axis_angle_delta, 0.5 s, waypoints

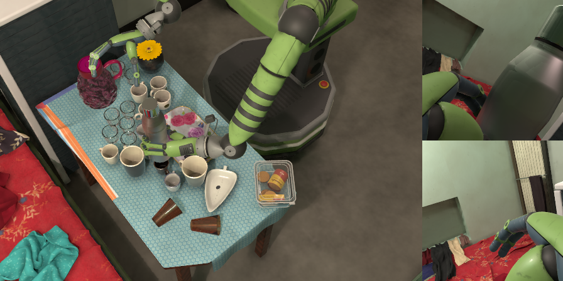R 772 89 987, 65 43 -62, 69 -68 25, 110, tips 15 -21 143, 23 103 144, 6 103 144. L 756 251 857, 9 -90 -43, -98 -2 -17, 67, tips 15 2 146, 23 -80 144, 6 -80 144. Camera 1122 996 2116, -32 -42 -85, -78 63 -2

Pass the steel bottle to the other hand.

right position: 0.0 0.0 0.0; gripper: 11.0; thumb: 0.0 0.0 0.0; index: 0.0 0.1 0.0; middle: 0.0 0.0 0.0
left position: 3.5 -11.3 -0.2; rotation: 0.00 -0.02 -1.00 17.7; gripper: 5.2; thumb: 0.3 -3.0 0.3; index: -0.2 2.6 -0.7; middle: 0.0 1.6 -0.4
